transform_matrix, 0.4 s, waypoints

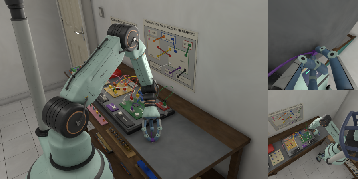R 362 21 11, -36 -56 -74, -40 -62 67, 26, tips 0 28 102, 14 8 150, -16 8 150. Base. Camera -115 -676 758, 43 76 -49, 84 -53 -8
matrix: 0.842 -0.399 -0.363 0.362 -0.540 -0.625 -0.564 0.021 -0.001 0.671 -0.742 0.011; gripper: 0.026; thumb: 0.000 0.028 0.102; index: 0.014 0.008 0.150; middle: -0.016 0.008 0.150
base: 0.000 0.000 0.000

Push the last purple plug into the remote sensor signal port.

matrix: 0.843 -0.401 -0.359 0.362 -0.538 -0.628 -0.562 0.019 0.000 0.667 -0.745 0.008; gripper: 0.009; index: 0.002 0.001 0.143; middle: -0.001 0.001 0.143
